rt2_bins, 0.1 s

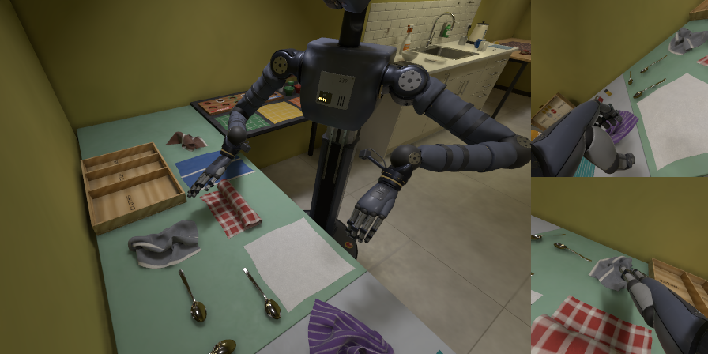R 506 -240 94, 22 25 -94, 90 -43 9, 29, tips 56 104 74, 27 144 97, 5 153 102, -17 145 98, -39 122 87. L 482 251 188, 17 0 -99, -95 27 -16, 60, tips 15 -10 124, 21 -84 126, 4 -84 125, -12 -84 121, -27 -87 109. Base. Camera 1030 285 732, -67 -42 -61, -54 84 2

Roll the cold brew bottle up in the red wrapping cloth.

0 117 133 126 117 123 126 176 128 128 128 128 128 128 128 128 128 128 128 128 128 128 128 128 128 128 128 128 128 96 128 128 128 128 128 128 128 128 128 128 128 128 128 128 128 128 128 128
